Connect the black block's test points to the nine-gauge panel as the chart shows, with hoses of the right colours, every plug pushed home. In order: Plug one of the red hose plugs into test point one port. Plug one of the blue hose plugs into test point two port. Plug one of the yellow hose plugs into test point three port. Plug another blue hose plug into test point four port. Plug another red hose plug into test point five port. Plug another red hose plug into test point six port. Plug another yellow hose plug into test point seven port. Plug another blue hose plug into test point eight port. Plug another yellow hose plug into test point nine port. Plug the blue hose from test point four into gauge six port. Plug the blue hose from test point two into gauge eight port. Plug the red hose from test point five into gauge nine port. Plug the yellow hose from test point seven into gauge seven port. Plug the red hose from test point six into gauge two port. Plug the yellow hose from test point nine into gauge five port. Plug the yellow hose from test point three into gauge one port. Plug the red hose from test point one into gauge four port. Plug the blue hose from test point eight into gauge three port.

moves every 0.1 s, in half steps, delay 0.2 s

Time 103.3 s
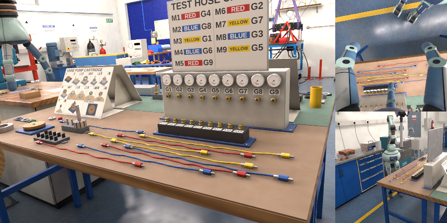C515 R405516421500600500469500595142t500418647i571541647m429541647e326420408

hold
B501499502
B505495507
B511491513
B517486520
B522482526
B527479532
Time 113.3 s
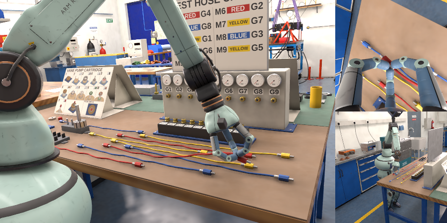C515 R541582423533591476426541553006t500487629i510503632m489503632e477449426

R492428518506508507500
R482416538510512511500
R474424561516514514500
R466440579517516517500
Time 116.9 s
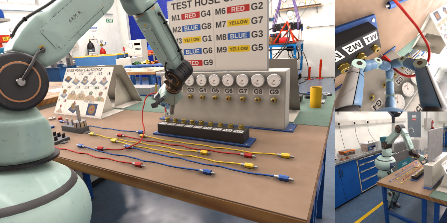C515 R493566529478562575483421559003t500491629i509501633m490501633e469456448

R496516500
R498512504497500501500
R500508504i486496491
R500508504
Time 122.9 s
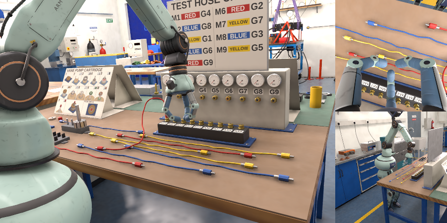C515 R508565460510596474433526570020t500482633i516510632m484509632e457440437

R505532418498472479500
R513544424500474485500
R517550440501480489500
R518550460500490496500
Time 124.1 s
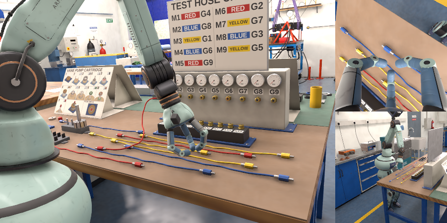C515 R512580435534591478423541549020t500482633i516510632m484509632e464442433

R524540480500504500500
R518538484
R510532492
R504528495
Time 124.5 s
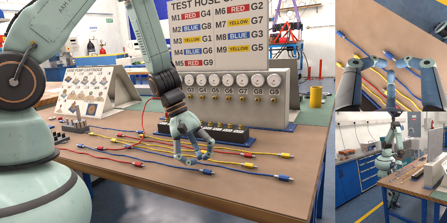C515 R517588431533592477424540551020t500482633i516510632m484509632e472449434

R503526499
R499522502500502500500
hold
R499510502
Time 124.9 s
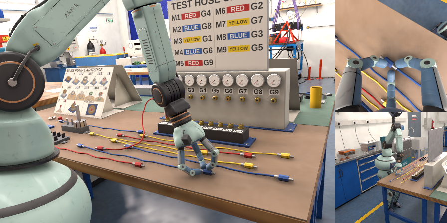C515 R518593430534591477424541551021t500482631i516510632m484509632e475453436

Rt500501503
hold
Rt500503502i496497500m504498500
hold
Ri496497500m504498500
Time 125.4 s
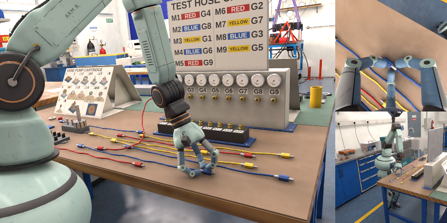C515 R518594430534591477425541552020t500481631i515509633m484509632e475453436

Ri496497500m504498500
Ri496497500m504498500
Rt500498502i499500500m504498500
Ri499499499m501500500
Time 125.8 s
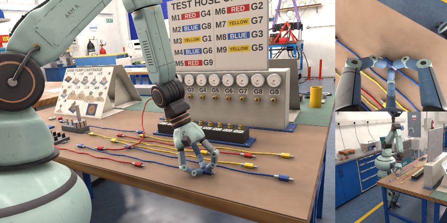C515 R518594430534591477425541552013t500481631i511506633m489506633e475453436

Rt500501500i495498496m504498497
Rt500504500i492496495m507497495
Rt500506499i490495493m509495493
R502502501
R502490501
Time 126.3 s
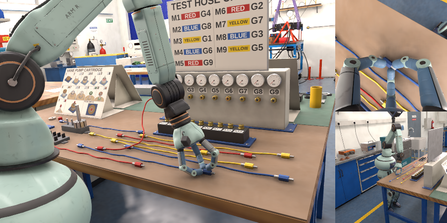C515 R518594430534591477425541552013t500480630i511506633m490505633e475453436

R502476501
R500464500
R500460500
R500460500m509498494
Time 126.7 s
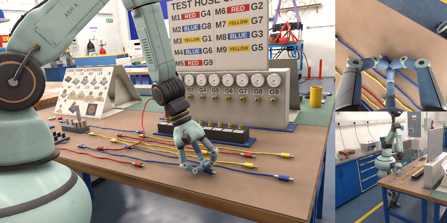C515 R518590430533591477425540552008t500485629i510503632m490503632e472449434

R498468499
hold
R500498500
hold
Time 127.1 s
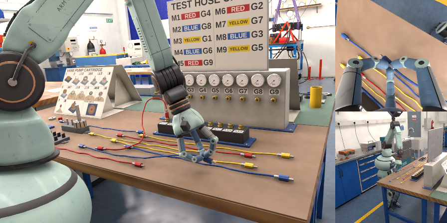C515 R518583430533591477424540552008t500485629i510503632m490503632e468444432

hold
R500470504498502499500
R499440511497506501500i491498494
R499424526498514504500
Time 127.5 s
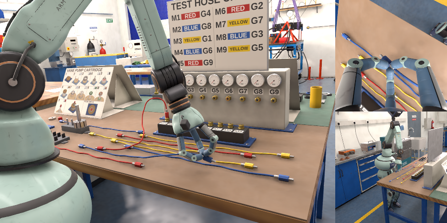C515 R518582430533591477425540552008t500485629i510503632m490503632e466443431

R497420545498522508500
R493426567500526515500
R489438581502528519500
R491450586505528522500t500503500i489496494m510497494
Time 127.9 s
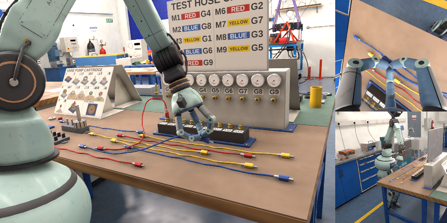C515 R517565437527592472430539560008t500485629i510503632m490503632e457436429

R494458583509526524500
R495466577512524526500
R494470574515524525500t500503500i489496493m512496493
R494476570518522524500
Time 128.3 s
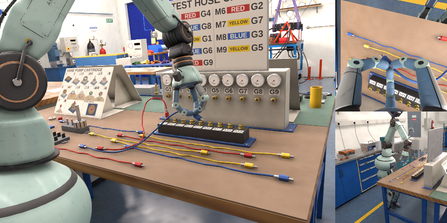C515 R515555455506596474438524575007t500486629i509503633m490503633e458439433

R493482567522520523500t500503499
R492486565525518523500t500503500i488496492m512496492
R492490565526516521500
R492494560528516520500m513497492
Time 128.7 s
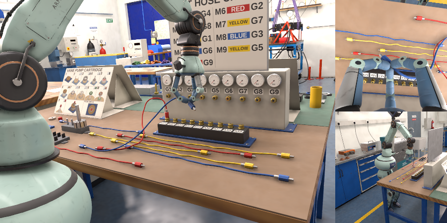C515 R512550471486598488448503586004t500489629i509502633m490502633e462442435

R493498558531516519500t500501500i487496492
R492500556532514517500
R491506553532514512500t500502500m513496491
R489510552533514511500i486496491
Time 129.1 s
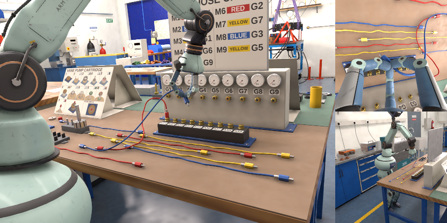C515 R510548485472595511459478589003t500490629i509501634m491501634e466445436

R487512556535514510500
R487512558536514508500m514496491
R487514558535514505500
R487516560536512503500t500502499
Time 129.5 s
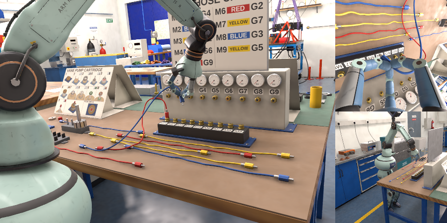C515 R507550499467587537470454583003t500490629i509501634m490501634e468446436

R487520560534512503500
R489526557533514500500
R488534550531514499500
R488542541525512498500
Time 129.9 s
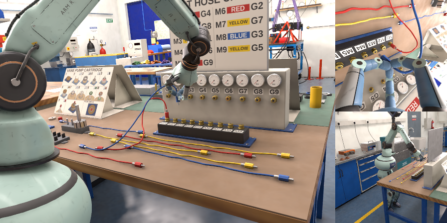C515 R504552513470574560478433571003t500490630i509501634m491501634e469449439

R491546533521510498500
R492550527513506500500
R491546520505504498500
R493530510
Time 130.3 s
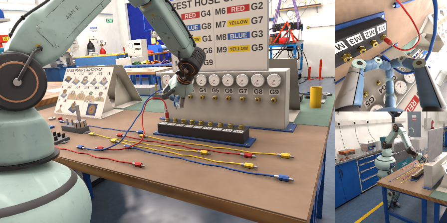C515 R502561522476562575482422559003t500490630i509501634m491501634e473456443

hold
hold
hold
hold
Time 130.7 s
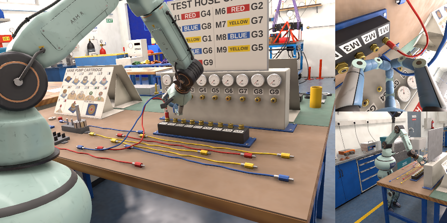C515 R501565524478561576482421559003t500490630i509501634m491501634e473458445

hold
hold
hold
hold
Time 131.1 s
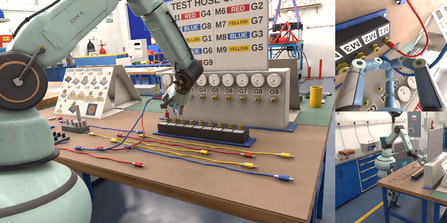C515 R501566524478561576482421559003t500490630i509501634m491501634e473458445

hold
R499508497505500504500
R498514495508500506500
R500514496508500506500
R500510500
R500508504502500501500
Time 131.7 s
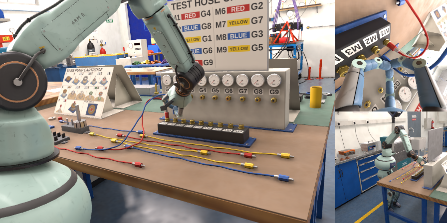C515 R501567524476558578485418556003t500490630i509501634m491501634e476461445

R500506504
R501508503
R500510500
R500508500
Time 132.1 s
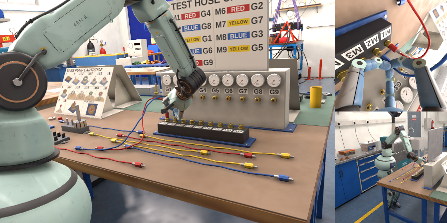C515 R501569524475556579485417555003t500490630i509501634m491501634e476463446

Ri486497491m513497491
Ri486496490m514496490
hold
R500504500
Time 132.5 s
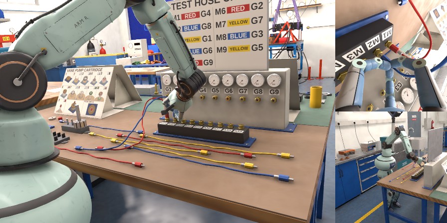C515 R501570524475556579485417554002t500491629i509501634m491501634e477463446

R500510500
R500514500
R500518500t500502499
R498520499
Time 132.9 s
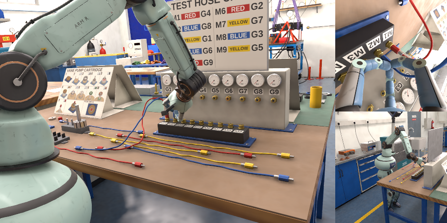C515 R501571524475556579485417554002t500491629i509501634m491502634e477464447

R499524502
R499522502
R499522502
R498518504i485493490
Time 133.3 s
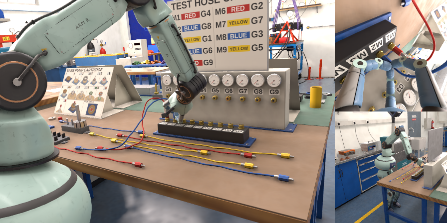C515 R501573524475556579485417554003t500492629i509504634m491504634e478465447

R498510504
R497500503
R497500501
hold
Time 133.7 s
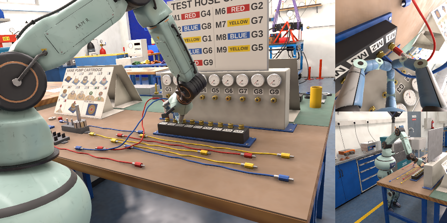C515 R501572524475556579485417554002t500492629i509503634m490503634e478465447

hold
Ri488496491m513496491
Rt500496502i495500495m505500495
Rt500492503i504505498m497505498
Rt500491503i507507498m494507498
Rt500491504i508507499m494507499
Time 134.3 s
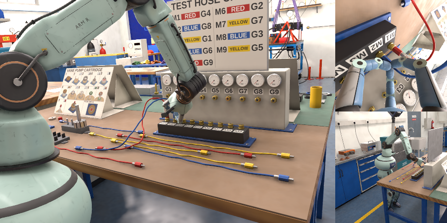C515 R501573524475556579485417555005t500489629i510503633m489504633e477465447

Ri505504500m495504500
Rt500498501m498501501
Rt500501500
hold
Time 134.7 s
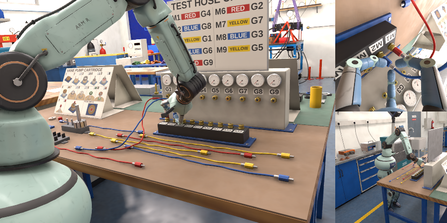C515 R501573524475557579485418555021t500481633i516510632m484510633e477465447

Rt500501500
R505492489
R513478471
R524468447495496496500
R534468426487492490500
R541472420478490485500
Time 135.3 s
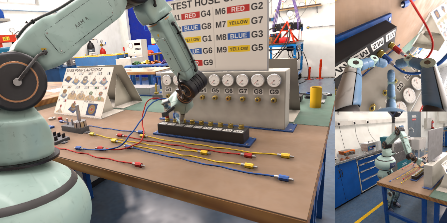C515 R503570520475557578485418555021t500482633i516510632m484509633e478461443

R543480427473488481500
R540486437472486480500
R538490441470486479500
R537492444470486479500
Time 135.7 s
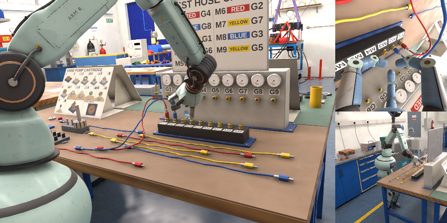C515 R512565503477571567471430565021t500482633i516510632m484509633e476453435

R534492445470486479500
R533492447471486478500
R531496448471486478500
R531498448470486479500
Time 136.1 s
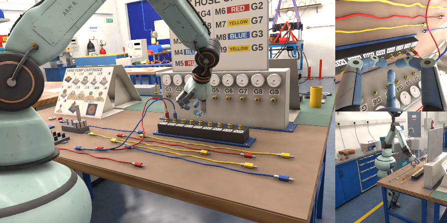C515 R520563490483586548455450574021t500482633i516510632m484509633e473449432

R527498446470486479500
R527500446471486478500
R524502447470486479500
R523506447470486479500
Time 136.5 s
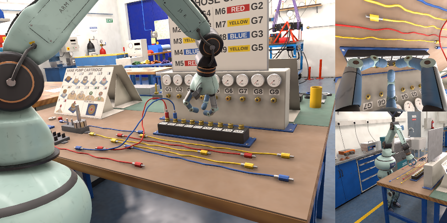C515 R526563478494596527441474576021t500482633i516510632m484509633e471446431

R521508446471486478500
R518510442471486478500
R518512438470486479500
R519518434470486479500
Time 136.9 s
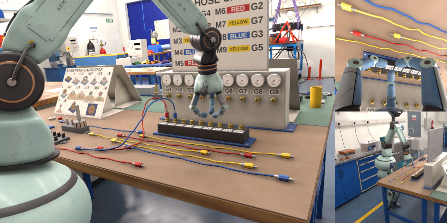C515 R531564465507599507431500572021t500482633i516510632m484509633e469444431

R519524434471486478500
R523534436471486478500
R526544439472486480500
R529552447477490483500
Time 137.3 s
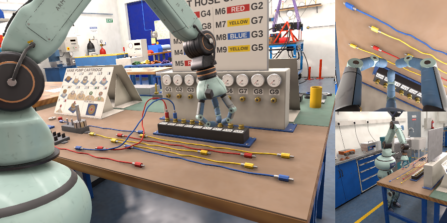C515 R536568450523597488426525562021t500482633i516510632m484509633e469445431

R528556462487494490500
R519544478
R509522491
R503504499499500497500
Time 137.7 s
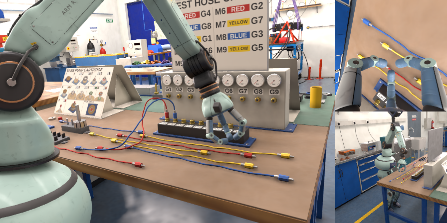C515 R542579440532592477425540553021t500482633i516510632m484509633e476452433

hold
hold
hold
R512516488500498500500
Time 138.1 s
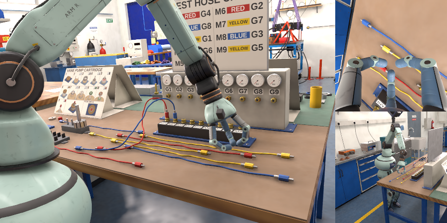C515 R543581439533591477426541553021t500482633i516510632m484509633e476452433

R525532479
R529538476500498500500
R523536480
R515532487
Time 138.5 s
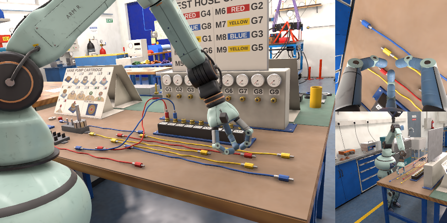C515 R546585437533591477425541552021t500482633i516510632m484509633e481457433

R508528493
R502528496
R501524498
R500516500
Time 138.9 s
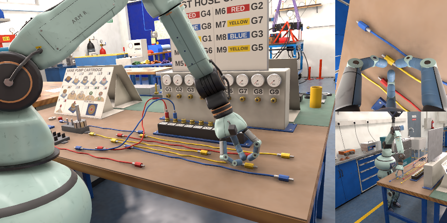C515 R549592434534591477425541552021t500482633i516510632m484509633e485462433

hold
Ri500499501
hold
Rt500503502i496498501m505497500
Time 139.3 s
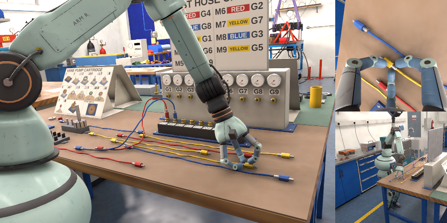C515 R549593434534591477425541552021t500481631i516509632m484509633e485462433

Ri496498500
Ri495497500
Rt500503501i495497499m505497499
Ri495497500m505497500
Rt500503501i495497500
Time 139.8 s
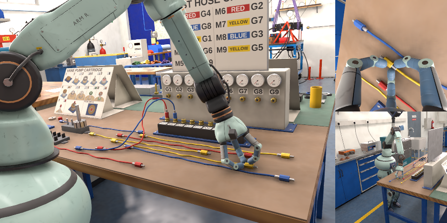C515 R549593434534591477425541552015t500482632i513508633m488507633e485462433

Rt500499501i499499499m502499499
Rt500503499i495497496m506497496
Rt500505498i491495493m509495493
Rt500507498i489495492m511494492
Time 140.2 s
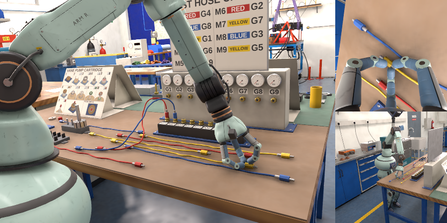C515 R549593434534591477425541552012t500482631i511506633m490505634e485462433

R501508498m511495492
R501498498
R502484496
R501470498
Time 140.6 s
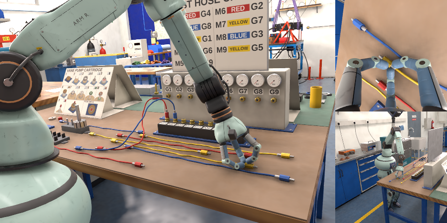C515 R549594434534591477425541552008t500486628i511505633m490504633e485462433

R500462500i489496493
R500458500
R500462500
R500476500
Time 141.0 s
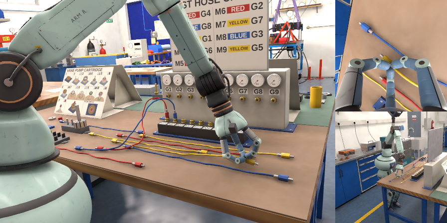C515 R549587434534591477425541552006t500488629i510504633m490503633e482457431

hold
R500500500m511497493
hold
R500498500
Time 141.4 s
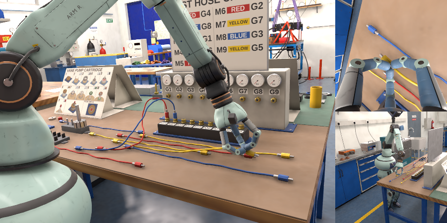C515 R549583434534591477425541552005t500489628i510502632m490502633e480455431

R499476502501500503500
R497448505505502504500
R492428518512506508500
R485420533518510513500
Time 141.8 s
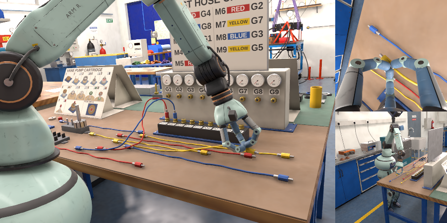C515 R549577434532592478424539553004t500489628i510502632m490502633e478451429

R479426550523512517500t500501501i489497493m512497493
R472436560526514521500
R472446564527514522500t500502501i488497493
R472456566527514522500m512497492
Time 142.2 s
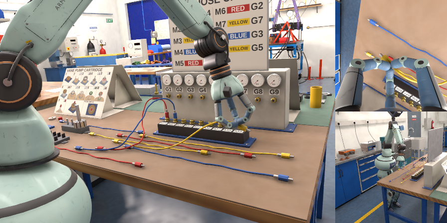C515 R544562444520597491426521564004t500489629i510502633m491501633e470443426

R472464566526514521500t500502500i487497492
R472468564527514522500m513497492
R472472564528514520500i487496492
R471478562528514520500
